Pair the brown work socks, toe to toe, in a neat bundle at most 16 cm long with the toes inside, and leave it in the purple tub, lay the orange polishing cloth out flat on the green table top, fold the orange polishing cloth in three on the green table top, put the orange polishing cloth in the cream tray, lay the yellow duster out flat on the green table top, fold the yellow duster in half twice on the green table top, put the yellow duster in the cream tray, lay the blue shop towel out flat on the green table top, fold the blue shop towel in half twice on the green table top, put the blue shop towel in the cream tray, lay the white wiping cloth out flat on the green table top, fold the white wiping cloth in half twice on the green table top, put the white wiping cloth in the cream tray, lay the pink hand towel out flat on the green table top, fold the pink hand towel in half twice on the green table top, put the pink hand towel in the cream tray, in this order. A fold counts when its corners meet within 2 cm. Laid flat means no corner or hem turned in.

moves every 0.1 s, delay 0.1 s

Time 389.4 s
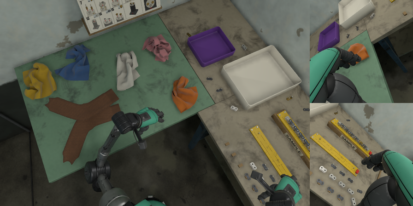C567 R608724263500600500582500557096t515488623i521606624m504606625r487607622l472604602e609707172 L499745326500600500418500443096t515512623i521394624m504394625r487393622l472396602e442764281

hold
B501500502
B502501507
B504503515
B506505523
B509507531
B510508539
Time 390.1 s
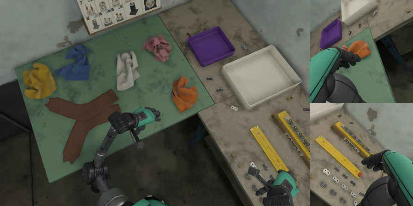C567 R605723270500600500579500561096t515488623i521606624m504606625r487607622l472604602e611707182 L493745328500600500421500439096t515512623i521394624m504394625r487393622l472396602e437764280

R500500501 B512510546
B514511553
B516513559
B517514566
B519516571
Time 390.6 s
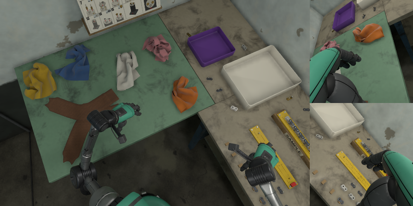C567 R590724296500600500567500574096t515488623i521606624m504606625r487607622l472604602e611707212 L469745332500600500433500426096t515512623i521394624m504394625r487393622l472396602e422764275

B520517576
B521518580
B521518583
B522519586
B523520589
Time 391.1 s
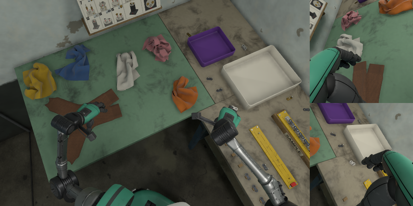C567 R559724329500600500544500590096t515488623i521606624m504606625r487607622l472604602e602707255 L433745332500600500455500411096t515512623i521394624m504394625r487393622l472396602e402764263

B524520591
B524520591
B523520591
B523520590
B523520589
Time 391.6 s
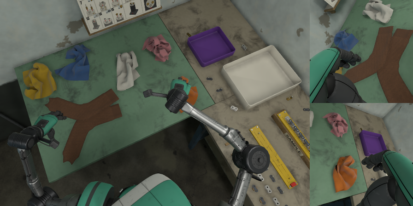C567 R513724355500600500514500599096t515488623i521606624m504606625r487607622l472604602e577707298 L392745318500600500485500401096t515512623i521394624m504394625r487393622l472396602e385764244

B523520586
B522519583
B521517580
B519516576
B518516571
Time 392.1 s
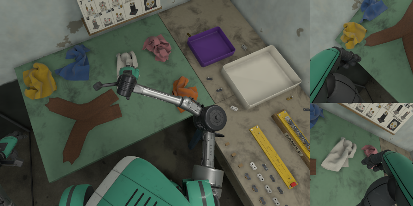C567 R465724366500600500485500599096t515488623i521606624m504606625r487607622l472604602e544707329 L360745295500600500515500401096t515512623i521394624m504394625r487393622l472396602e375764222

B517515565
B516513560
B514511553
B513510547
B511508539
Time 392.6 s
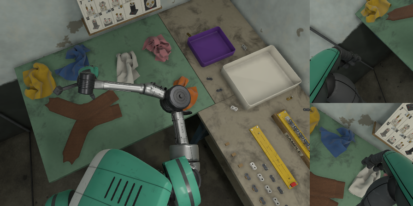C567 R429724364500600500464500593096t515488623i521606624m504606625r487607622l472604602e516707344 L342745273500600500535500406096t515512623i521394624m504394625r487393622l472396602e372764205

B508506532
B506505523
B504504516
hold
hold
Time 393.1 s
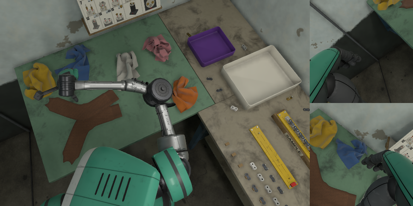C567 R415724361500600500456500590096t515488623i521606624m504606625r487607622l472604602e505707348 L336745262500600500544500410096t515512623i521394624m504394625r487393622l472396602e372764199

hold
hold
hold
hold
hold
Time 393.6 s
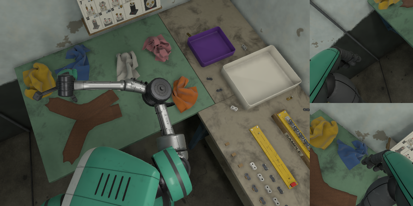C567 R415724361500600500456500590096t515488623i521606624m504606625r487607622l472604602e505707348 L336745262500600500544500410096t515512623i521394624m504394625r487393622l472396602e372764199

Ri501500500r500495501
Rm501500500r500472499l501485506
Ri502500500m502500500r501441477l505454502
Rr502443452l507438477
Rr504469449l505456453
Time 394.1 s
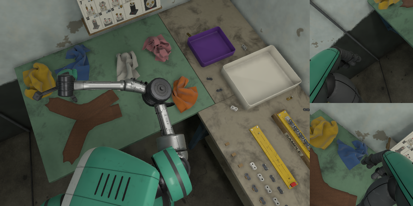C567 R415724361500600500456500590096t515488623i523605624m505606625r487556609l474569608e505707348 L336745262500600500544500410096t515512623i521394624m504394625r487393622l472396602e372764199

Rl502485461
Rl501500480
hold
Rl501500498
R498501498499500501500r500501499l500500499
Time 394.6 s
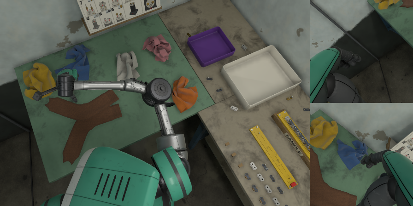C567 R415724361500600500456500590096t515488623i523606624m506606625r490540567l479539561e505707348 L336745262500600500544500410096t515512623i521394624m504394625r487393622l472396602e372764199

R495505496496499502500
R491509492492498504500e500505501
R487512488489497507500
R484515484485497509500e501508502
R480516479481497511500e501510502
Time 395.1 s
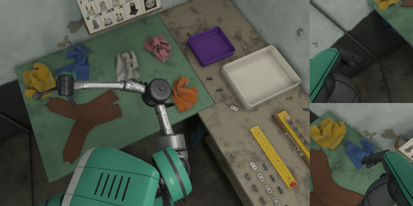C567 R410727356493599488453507588096t515488623i523606624m506606625r490540566l479539560e505710349 L336745262500600500544500410096t515512623i521394624m504394625r487393622l472396602e372764199

R477516474477498513500e501512502
R474515469472499515500e500516502
R472511466467501516500e501519501
R471505465462503518500e501521501
R471497465458505519500e502522501
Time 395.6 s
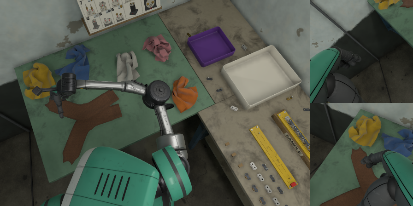C567 R397734340472579445447535577096t515488623i523606624m506606625r490540566l479539560e504717349 L336745262500600500544500410096t515512623i521394624m504394625r487393622l472396602e372764199

R473488470454508519500e504524501
R474476477452510520500e504523501
R477464488450511520500e505520500
R482455501450512520500e506517500
R487447515450514520500e508513500
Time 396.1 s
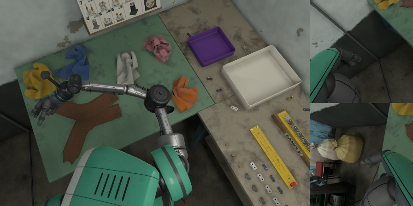C567 R383720327446505416439566543096t515488623i523606624m506606625r490540566l479539560e506727349 L336745262500600500544500410096t515512623i521394624m504394625r487393622l472396602e372764199

R492445530451517520500e509512501
R497447545450519519500e509510501
R503455560449521517500e509509500
R508468573448523514500
R513484581448524510500
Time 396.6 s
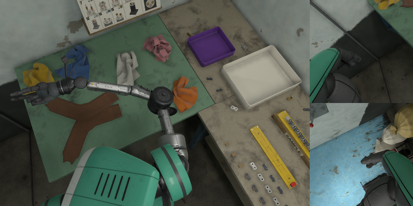C567 R380692349437431466425566505096t515488623i523606624m506606625r490540566l479539560e510732350 L336745262500600500544500410096t515512623i521394624m504394625r487393622l472396602e372764199

R517503585447525507500
R522520586447526504500e509503501
R526537582447527501500
R530554574447527496500e507505500
R534563561449526493500e507503500
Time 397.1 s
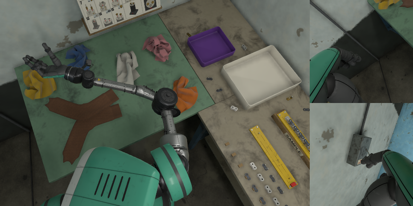C567 R390700394448438558418555485096t515488623i523606624m506606625r490540566l479539560e515734350 L336745262500600500544500410096t515512623i521394624m504394625r487393622l472396602e372764199

R536571544451523491500
R538574530452521489500e506501501
R540574519452519487500
R540570510453517487500
R539562504454516488500
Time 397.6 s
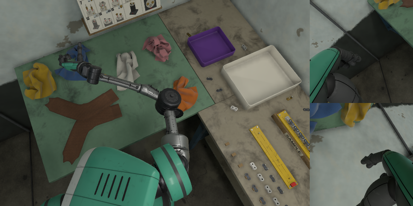C567 R410739414474514595420552470096t515488623i523606624m506606625r490540566l479539560e518734350 L336745262500600500544500410096t515512623i521394624m504394625r487393622l472396602e372764199

R538556497455515490500
R534547491457512492500
R530538486459510494500
R525529482462507496500
R521521478465505497500
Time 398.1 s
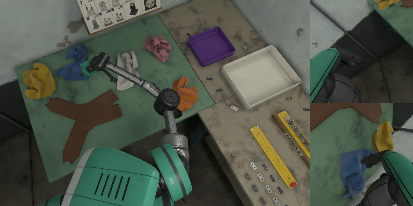C567 R428766409499578562419536453096t515488623i523606624m506606625r490540566l479539560e515736350 L336745262500600500544500410096t515512623i521394624m504394625r487393622l472396602e372764199

R517514477468503499500
R514508478471502500500
R512504481475501500500e495498499
R509501483480500501500
R507499486484500501500
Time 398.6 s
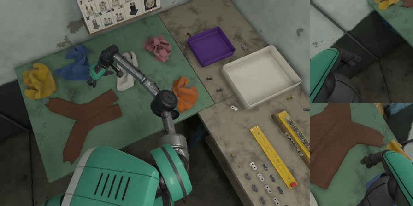C567 R436773397502599517418511444096t515488623i523606624m506606625r490540566l479539560e513736349 L336745262500600500544500410096t515512623i521394624m504394625r487393622l472396602e372764199

R505499489487500501500
R503498493491499501500
R502499496495499501500
R501500498498500500500
hold
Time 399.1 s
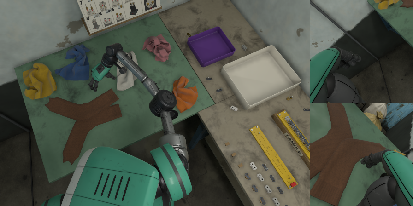C567 R438772392500600500418500442096t515488623i523606624m506606625r490540566l479539560e512737349 L336745262500600500544500410096t515512623i521394624m504394625r487393622l472396602e372764199

hold
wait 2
Li501500500r500511501l500502501
Li502500500m501500500r500542494l502524507
Li502500500m502500500r502563467l506554496
Lr503549448l507560468
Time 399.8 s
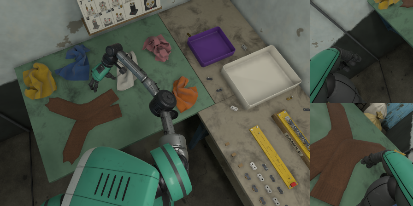C567 R438772392500600500418500443096t515488623i523606624m506606625r490540566l479539560e512737349 L336745262500600500544500410096t515512623i523395624m505394625r487425619l473413608e372764199

Ll505536455
Ll501509466
Ll500499485
Lr500499495
L500500501l500500497
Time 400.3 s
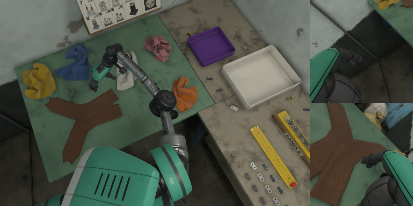C567 R438772392500600500418500443096t515488623i523606624m506606625r490540566l479539560e512737349 L336745262500600500544500410096t515512623i523394624m506394625r490461570l479461561e372764199

L499501503501500499500
L498503508502501498500
L497507514503502496500e499505509
L496510520504503495500e498507515
L496512527504503494500e498508519
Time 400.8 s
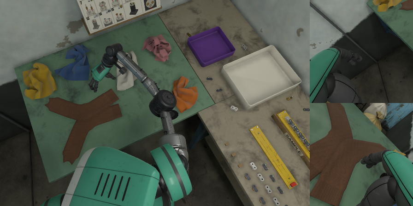C567 R438772392500600500418500443096t515488623i523606624m506606625r490540566l479539560e512737349 L335747266504600503542501409096t515512623i523394624m506394625r490460566l478461559e371766202

L496513534505504493500e497507521
L498515541506505493500e497508525
L500518548506506492500e497509528
L503518554506507492500e497507532
L506518560505507492500e497505535
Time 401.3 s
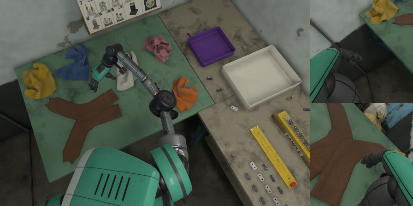C567 R438772392500600500418500443096t515488623i523606624m506606625r490540566l479539560e512737349 L335755286517598510534504406096t515512623i523394624m506394625r490460566l478461559e369769215

L511517565505508493500
L516517569504508494500e497502540
L521516571503509496500
L526514572502509498500
L529512571502509500500e498492542
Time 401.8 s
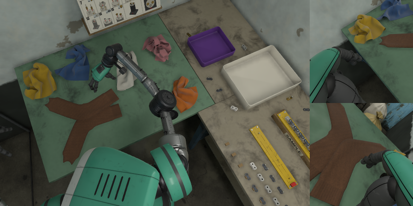C567 R438772392500600500418500443096t515488623i523606624m506606625r490540566l479539560e512737349 L342763320530595511520505402096t515512623i523394624m506394625r490460566l478461559e367768236

L532510568501509502500e499489540
L532510563500508504500e499486538
L532508558499507506500e500484536
L529508552499507508500e501482533
L526506546499506509500e501481530
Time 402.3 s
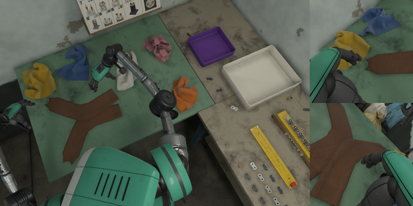C567 R438772392500600500418500443096t515488623i523606624m506606625r490540566l479539560e512737349 L357769352526596505505504400096t515512623i523394624m506394625r490460566l478461559e366760255

L522506540499505510500e502481527
L517505534499504511500e502482523
R500499500 L512503528500504511500e502482519
L508502523500503510500e501484516
L505501518500502508500
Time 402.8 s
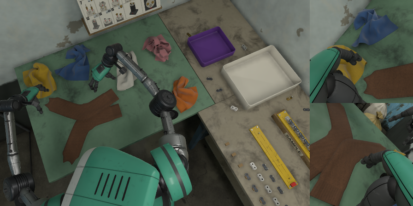C567 R438772392500600500418500443096t515488623i523606624m506606625r490540566l479539560e511736349 L365772369509600501496501400096t515512623i523394624m506394625r490460566l478461559e367751267

L504501514500501506500e501489510
L502500510500501505500
L500499505
L501500501501500502500
L500499500
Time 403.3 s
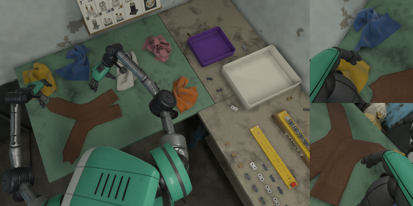C567 R438772392500600500418500443096t515488623i523606624m506606625r490540566l479539560e511736349 L366772375501600500494500400096t515512623i523394624m506394625r490460566l478461559e367747271

L500500500500500500500
hold
hold
R499511500t500505501i500493501m500495500 L499511501t500495501i500507501m500505500
R498523500t500507501i500490501m500492500 L498522503t500493501i500510501m500508500
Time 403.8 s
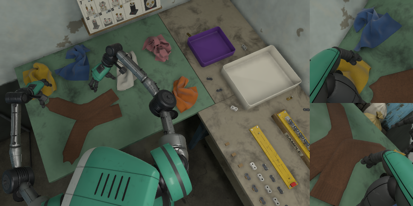C567 R438772392500600500418500443096t515488623i523605624m506606625r490540566l479539560e511737349 L366772375500600500494500400096t515512623i523395624m506394625r490460566l478461559e368748271

R497530500t500511501i500488501m500488500 L497530504t500489501i500512501m500512500
R497529501t500508500i501494500m500488500 L497529504t500492500i501506500m500512500
R497528500t500511500i500492500m500488500 L497529504t500489500i501508500m500512500
R497528500t500512500i500489500m500488500 L498529504t500488500i500511500m500512500
R496528499t500513500i500489500m500488500 L498528504t500487500i500511500m500512500
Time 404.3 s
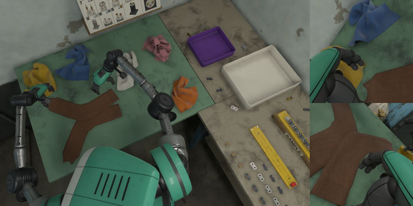C567 R436787392500600500418500443069t515504624i524589626m506588625r490540566l479539560e509742347 L364787377500600500494500400069t515496624i524411626m506412625r490460566l478461559e371752271

R497527500t500512500i500489500m500490500 L497526503t500488500i500511500m500510500
R498517500t500504500i500495500m500495500 L497517502t500496500i500505500m500505500
R499507500t500503500i500496500m500497500 L499507501t500497500i500504500m500503500
Rt500499500i500499500m501500500 Lt500501500i500501500m501500500
Rt500507499i500495499m500496499r500500499l500500499 Lt500493499i500505499m500504499r500500499l501499499
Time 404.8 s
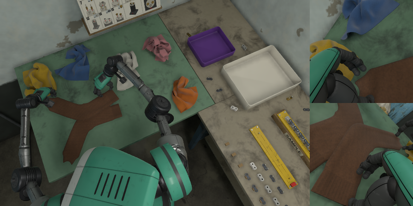C567 R435796392500600500418500443045t515516624i524576626m506576625r490540566l479539560e506744346 L363796379500600500494500400045t515484624i524424626m506424625r490460566l478461559e372754272

Rt500501500i500499500m500499500r500500501 Lt500499500i500501500m500501500r499500500l501500500
Rt500505500i500497500m500497500r500499500 Lt500495500i500503500m500503500r499500500
Rt500499500i500502500m500501500r500500501 Lt500501500i500498500m500499500r500500501l500500501
R500502500i500501500l501500500 L500502500i500499500
R500504500m500502500 L500504500m500498500
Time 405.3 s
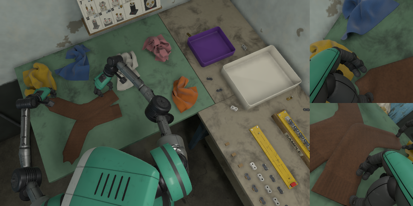C567 R435796392500600500418500443041t515519624i524575625m506574625r490540566l479539559e506744346 L363796378500600500494500400041t515481624i524425625m506426625r490460566l479461560e372754272

R500506500 L501506500
R500506500 L500506500
L500504500
R500501499
hold
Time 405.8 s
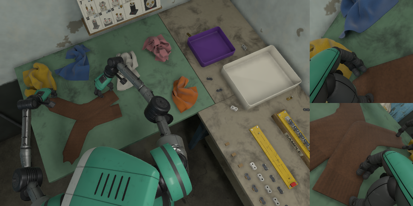C567 R435798392500600500418500443042t515518624i524575625m506575625r490540566l479539559e506745345 L363798379500600500494500400042t515482624i524425625m506425625r490460566l479461560e373755272

L500500499
hold
R500501500 L500501500
R500502500 L500502500
R500502500
hold
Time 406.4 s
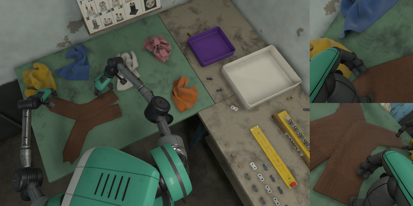C567 R435799392500600500418500443042t515518624i524575625m506575625r490540566l479539559e506745345 L363799378500600500494500400042t515482624i524425625m506425625r490460566l479461560e373755272

hold
Rt500500501 Lt500500501
hold
Rt500502500i500498500m500498500 Lt500498500i500502500m500502500
Rt500507499i500497500m500497500r500500499 Lt500494499i500503500m500503500r500500499
Rt501517496i499492498m500493498r500500497l500500498 Lt501484497i499508499m500507499r500500497l500500498
Rt502525494i499487498m500489497 Lt502476494i499512498m500511497l501500497
Rt502521494i499488498m500489497r500500497l501500497 Lt502479494i499512497m500511497r500500497
Rt501511497i500492499r500500497 Lt501490497i499507498r500500497l501499497
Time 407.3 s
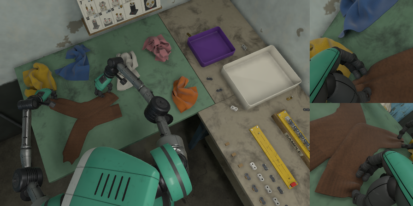C567 R435799392500600500418500443011t516539620i523564624m506565623r490540564l479539557e506745345 L363799378500600500494500400012t517462620i523436624m506435623r490460564l479461557e373755272

Rt500502500m500496500r500500497l501500498 Lt499500501i500503500m500503500r500500497
Rt499496502i500498500m500499501r500500497l500500498 Lt499505503i500500501m500500501r500500497l500500498
Rt499496502r500500497l500500498 Lt499503502i500501501m500500501r500500497l500500498
Rt499496502m500500501l500500498 Lt500500501i500502500m500501501l500500498
Rt500499501i500498500m500499501r499501498l500501498 Lt500497500i500503500m500503500r500499498l500499498
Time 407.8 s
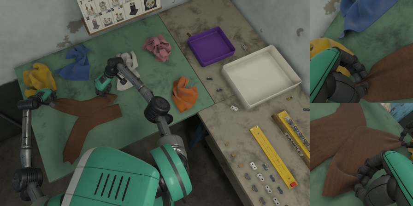C567 R435799392500600500418500443005t516540621i523560624m506560623r491540559l479539554e506745345 L363799378500600500494500400006t516460621i523440624m506439623r490460559l479460554e373755272

Rt501507498i500495499m500496499 Lt500493498i500505499m500505499
Rt502513495i499492498m500493497l500501499 Lt501490496i499506498m500506498r500499499l500499499
Rt503521490i498488496m499489495r500501499l500501499 Lt501485493i499509497m499509497r500499499l500499499
Rt503521490i498488496m499490496 Lt502481491i498511496m499509496
Rt503522489i498486495m499492497r500501499l500501499 Lt503476488i498514495m499511495r499499499
